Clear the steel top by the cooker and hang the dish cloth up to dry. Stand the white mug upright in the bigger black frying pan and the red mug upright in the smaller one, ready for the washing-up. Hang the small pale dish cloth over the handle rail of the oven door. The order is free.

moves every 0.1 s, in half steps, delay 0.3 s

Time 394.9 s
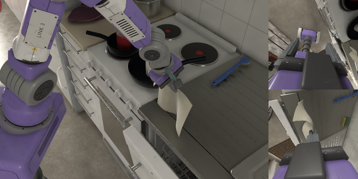C544 R528659416536591523576458549002e459550388 L413628496500600500598500480094e355555451

Re495500515
hold
Re498498514
hold
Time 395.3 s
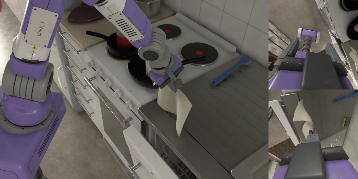C544 R528659417536591523576458549002e459550390 L413628496500600500598500480094e355555451

Re499498517
hold
Re497500521
hold
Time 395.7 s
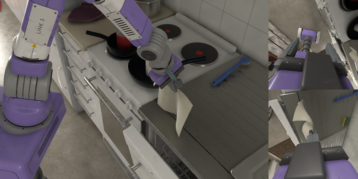C544 R528659416536591523576458549002e459550393 L413628496500600500598500480094e355555451

Re496500522
hold
Re497500525
Re496502529
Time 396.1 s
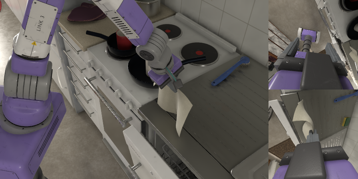C544 R528659416536591523576458549002e458550396 L413628496500600500598500480094e355555451

Re496502529
Re496502527
Re497504530
Re497504531
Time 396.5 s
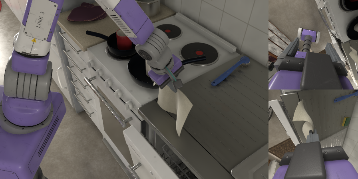C544 R528659416536591523576458549002e458550402 L413628496500600500598500480094e355555451

Re496504529 L497500501
R495498502 L492500503
R486498507 L482502505
R474498514499500502500 L469502510
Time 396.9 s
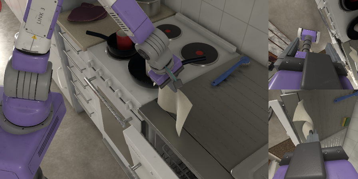C544 R528659416536591523576457549002e457551408 L413628496500600500598500480094e355555451

R462496520 L454504514
R452496528497500503500 L437504517
R446496532 L425506518
R443498538498498504500 L420506520
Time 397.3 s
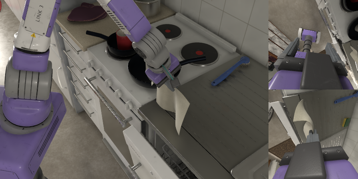C544 R525659418535591523576458549002e454550411 L409628497500600500598500479094e352554451

R444500540498500504500 L418506520
R443504542497500505500 L420504520
R442506544497500505500 L420504520
R444510545497500505500 L420504520
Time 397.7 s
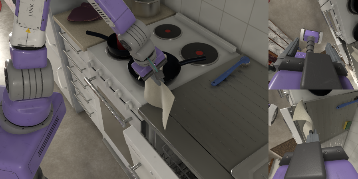C544 R516658424534591521577460550002e444549418 L397629500500600500598500480094e343552449

R446512546e453508527 L422504521
R450512547498500504500e454508523 L422502521
R449514549 L425502520
R450516547 L437502517
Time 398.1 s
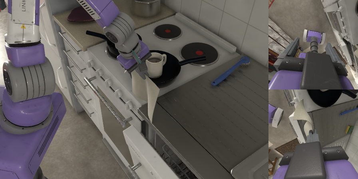C544 R502659434531593519578464551002e432551428 L377630505500600500598500479094e334551447

R449518545499498502500 L452504513
R448522542 L467502509
R446524541 L480502504
R445524538
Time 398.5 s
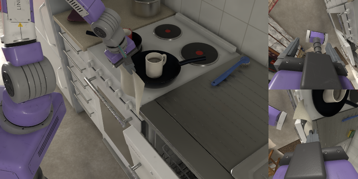C544 R491662444530594519579465551002e422553432 L361631510500600500598500479094e328551446

R446526537 L497500501
R448528537
R449528538
R450528541
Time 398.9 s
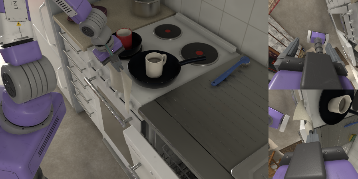C544 R479667453529594518578466552002e414555435 L356631511500600500598500480094e327551445

R452530542
R455530545e462530524
R456530548
R456534548501500498500
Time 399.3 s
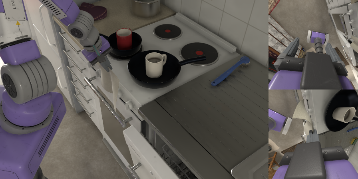C544 R468673462529594518578466552002e407559439 L356631511500600500598500480094e327551445

R461536546
R463536547503500499500e462542524
R467536544503500499500e459546523
R473530538
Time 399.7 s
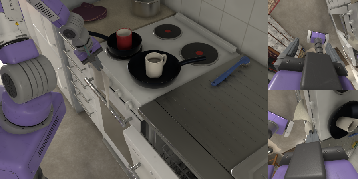C544 R458680472530594518578465552002e399566444 L356631511500600500598500480094e327551445

R479524530501500498500
R486516520
R492510512
hold
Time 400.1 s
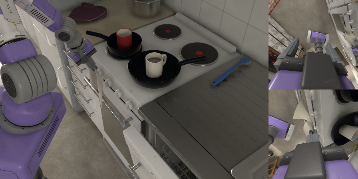C544 R451688481531593519578464551002e392574449 L356631511500600500598500480094e327551445

hold
hold
hold
hold
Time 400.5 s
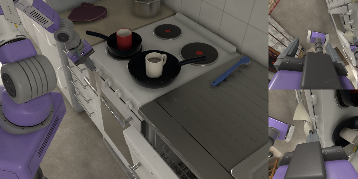C544 R449690484531593520578463551002e391577450 L356631511500600500598500480094e327551445

hold
hold
hold
hold
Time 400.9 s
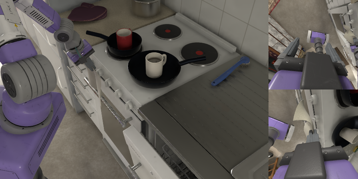C544 R449690484531593520578463551002e391577450 L356631511500600500598500480094e327551445

hold
R499500502
R500502504501498498500
R498504508501496498500
R498504514500496500500
R500506520500494500500
R501506522502494501500
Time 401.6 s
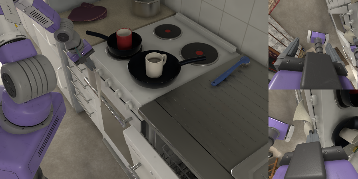C544 R449690484532593520577463551002e391577450 L356631511500600500598500480094e327551445

R501506522500492500500e502512510
R502506525500492500500e502514510
R504506524500494500500e506512511
R506504525500494500500e508508510
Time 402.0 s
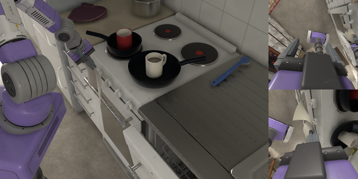C544 R449692488531593522575462554002e392578452 L356631511500600500598500480094e327551445

R509502524500494500500e510508511
R512502521500494500500e511508509
R516502518e513508510
R515502516500496500500e513506510
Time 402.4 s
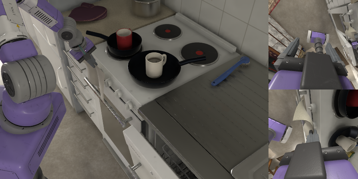C544 R450693493530593523572462558002e393581454 L356631511500600500598500480094e327551445

R516500514e511504509
R513500510e510504507
R508500506500498500500e507502503
R505498503e505500503
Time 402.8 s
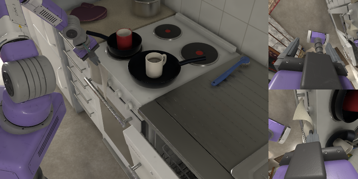C544 R453693497529593524570462560002e395583456 L356631511500600500598500480094e327551445

R504498502e502500501 L500500500
Re502500501
hold
hold
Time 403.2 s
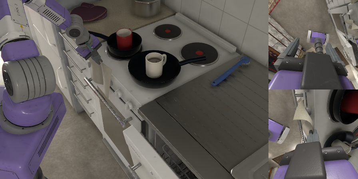C544 R455693499529593524569462561002e397583457 L356631511500600500598500480094e327551445

hold
hold
hold
hold
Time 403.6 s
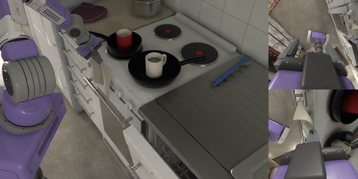C544 R455693499529593524569462561002e397583457 L356631511500600500598500480094e327551445

hold
hold
hold
hold
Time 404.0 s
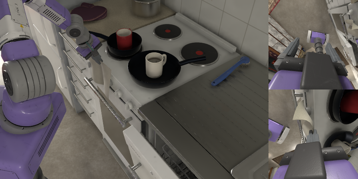C544 R455693499529593524569462561002e397583457 L356631511500600500598500480094e327551445

hold
R500502500 L500502500
hold
R500504500 L500504500
R500504500e498506499 L500504500e500506500
R500506500e498508499 L500506500e498508499
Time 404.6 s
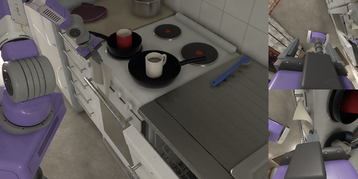C544 R455693499529593524569462561002e397583457 L356631511500600500598500480094e327551446

R500506500e499506497 L500504500e499508497
R500504500e500506500 L500504500e501506498
R500506500e500506500 L500506500e500506500
R500508500e500508500 L500508500e500508500
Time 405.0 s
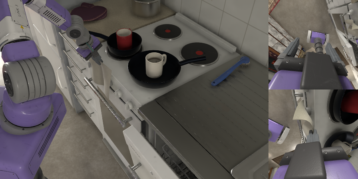C544 R455695499529593524569462561002e397584457 L356632511500600500598500480094e327552446

R500508500e500508500 L500510500e500508500
R500508500e500508500 L500508500e500508500
R500508500e500508500 L500508500e500508500
R500510500e500510500 L500510500e500510500
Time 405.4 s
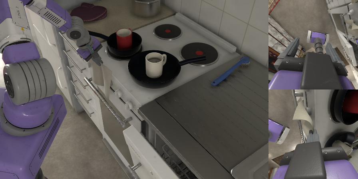C544 R455696499529593524569462561002e397586457 L356634511500600500598500480094e327554445

R500510500e500510500 L500510500e500510500
R500510500e500510500 L500510500e500510500
R500510500e500510500 L500510500e500510500
R500510500e500510500 L500510500e500512500
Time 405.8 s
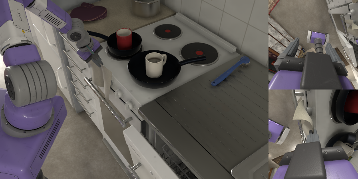C544 R455698499529593524569462561002e397588457 L356636511500600500598500480094e327555445

R500510500e500510500 L500510500e500512500
R500510500e500510500 L500510500e500510500
R500510500e500510500 L500510500e500510500
R500510500e500510500 L500510500e500510500
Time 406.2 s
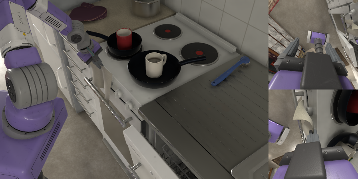C544 R455700499529593524569462561002e397590457 L356638511500600500598500480094e327558446

R500510500e500510500 L500510500e500512500
R500510500e500510500 L500510500e500510500
R500510500e500510500 L500510500e500510500
R500510500e500510500 L500510500e500510500
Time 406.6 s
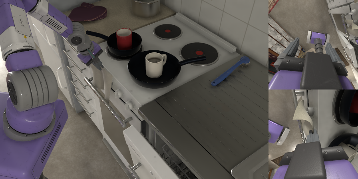C544 R455702499529593524569462561002e397592457 L356640511500600500598500480094e327560445

R500510500e500510500 L500510500e500510500
R500508500e500510500 L500510500e500508500
R500508500e500508500 L500508500e500508500
R500508500e500508500 L500508500e500508500
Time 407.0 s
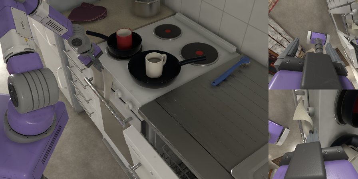C544 R455704499529593524569462561002e397594457 L356642511500600500598500480094e327562445

R500508500e500508500 L500508500e500508500
R500506500e500506500 L500506500e500506500
R500506500e500506500 L500506500e500506500
R500506500e500506500 L500504500e500506500
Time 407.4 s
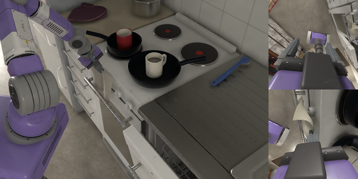C544 R455706499529593524569462561002e397596457 L356644511500600500598500480094e327564445

Re500504500 L500504500
R500504500 L500504500
L500504500
hold
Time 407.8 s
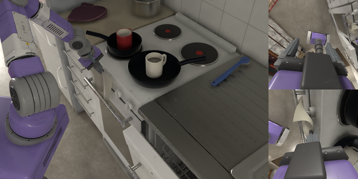C544 R455708499529593524569462561002e397597457 L356645511500600500598500480094e327565445

R500502500 L500502500
hold
hold
hold
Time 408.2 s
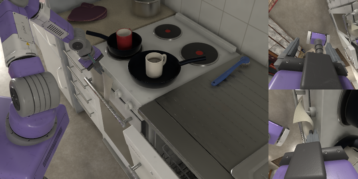C544 R455708499529593524569462561002e397598458 L356646511500600500598500480094e327566446

hold
Re514492498
Re535478496
Re546472497
R501500498e547474498
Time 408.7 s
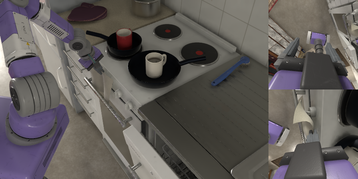C544 R455708499529593524569462561002e397598458 L356646511500600500598500480094e327566446

Re538480498
R498502499
R496508498503502499500e535490501
R495512497e563482498
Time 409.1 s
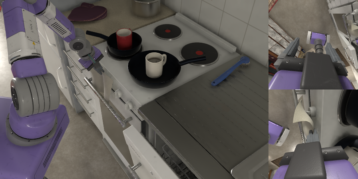C544 R455708499529593524569462561002e406593457 L356646511500600500598500480094e327566445

R494514493502502496500e580484497
R493516492503504495500e584492499
R489516495506504492500e570502501
R491518496508504493500
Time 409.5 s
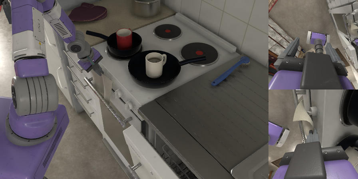C544 R455710498530592525570461560002e415590457 L356646511500600500598500480094e327566446

R491520496508506493500
R492522494505506494500
R493522492506508492500
R492522494506508492500
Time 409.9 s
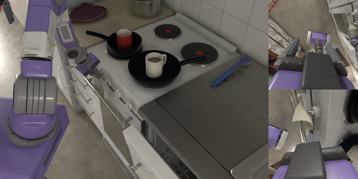C544 R453714497536589528569454556002e429590457 L356646511500600500598500480094e327566445

R492522494507506490500
R492522494507504490500
R490520493507504490500
R487518494509504489500
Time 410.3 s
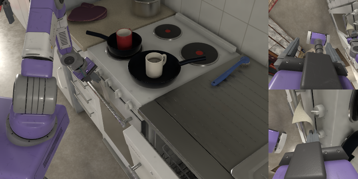C544 R451719496543585530569448550002e428595461 L356646511500600500598500480094e327566445

R487516494510502487500
R486514491509500486500
R486512491509502484500
R487512490509502484500
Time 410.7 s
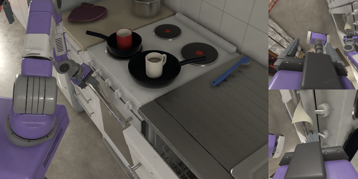C544 R449723494550580533566439544002e424601464 L356646511500600500598500480094e327566445

R486512491509500484500
R486514491509500484500
R486516491511500485500
R488516492510500487500
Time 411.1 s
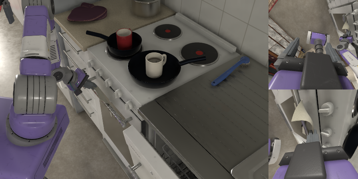C544 R446726493559571538559430539002e416608467 L356646511500600500598500480094e327566445

R488516492509500486500
R488516492509500486500
R488518492509500484500
R488518492509500484500
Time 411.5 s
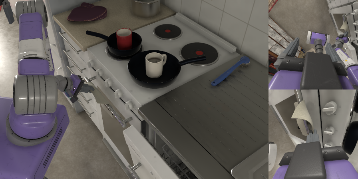C544 R443729491565563543552422534002e408617469 L356646511500600500598500480094e327566445

R488518492509500486500
R490518493508500488500
R490516493508500488500
R492514494507500490500
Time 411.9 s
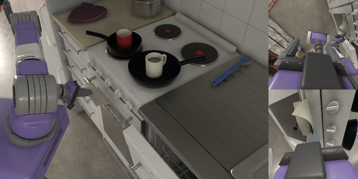C544 R441733489572551547542414528002e400627469 L356646511500600500598500480094e327566445

R495510496505500494500
R496508498504500495500
hold
hold
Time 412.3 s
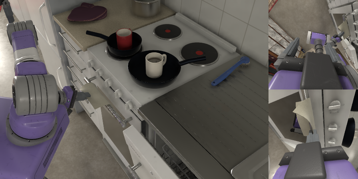C544 R439736488576542549535409523002e395636468 L356646511500600500598500480094e327566445

hold
hold
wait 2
R498502499
R498506499501500498500
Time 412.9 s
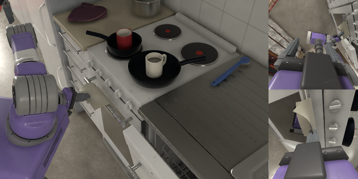C544 R438737488577541550534409522002e393639467 L356646511500600500598500480094e327566445

R497510497503500495500
R495514496503500493500
R495518496506500492500
R496522498506500492500
R498522499506500492500
